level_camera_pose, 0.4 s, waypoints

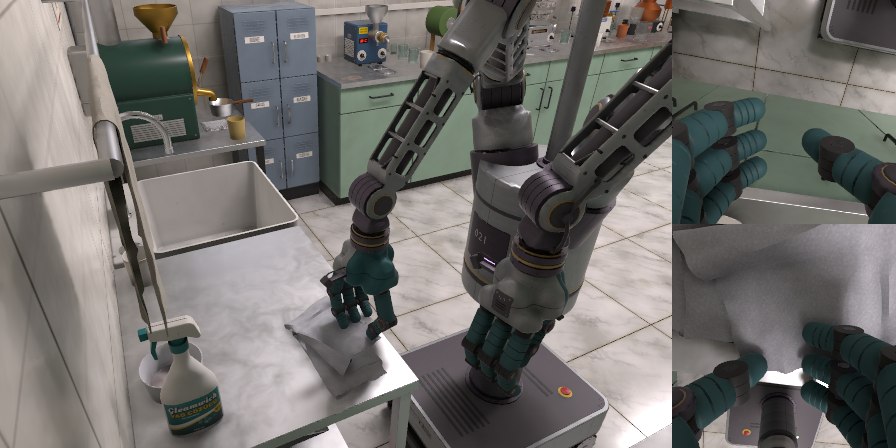R 64 805 874, -2 100 3, -58 -4 82, 37, tips 0 -33 231, 37 31 234, 0 32 235, -37 32 235. L 325 699 641, 0 100 0, 82 0 57, 38, tips 0 35 232, 37 -32 235, 0 -32 234, -37 -32 235. Camera 1695, 0 52 86, 100 0 0
R516701468498600503442496582037t500500500i500500500m500500500r500500500 L581675410500600500582500557038t500500500i500500500m500500500r500500500

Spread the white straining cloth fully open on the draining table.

R516703469498600504443496582036t500500501i500498500m500497500r500497500 L581675410500600500582500557037t500499499m500501500
